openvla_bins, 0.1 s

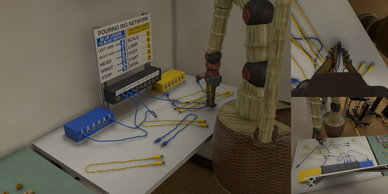R 367 35 1726, 6 89 45, 21 43 -88, 14. Base. Camera 864, -6 -89 -44

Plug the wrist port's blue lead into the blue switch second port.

117 128 119 126 116 123 15 128 128 128
